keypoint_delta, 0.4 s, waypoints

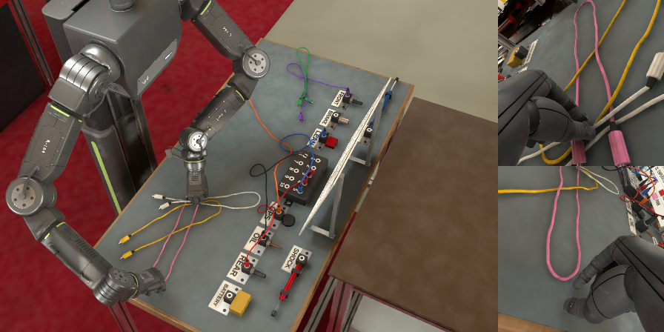R -303 1358 667, 0 100 0, 69 0 73, 6, tips 12 26 105, 13 52 105, 5 37 62, -8 34 55, -18 33 50. L -207 1368 961, 0 100 0, -5 0 100, 0, tips 12 -33 106, 14 -42 105, 6 -38 53, -9 -36 47, -18 -35 43. Base. Camera 1381, -2 78 63, 100 3 0

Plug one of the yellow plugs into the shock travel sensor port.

R502510521499499494502499504t501497500i499503500m500500500r500500500l500500499 L500504500t502481493i503515494m500500500r500500500l500500500 B500500500
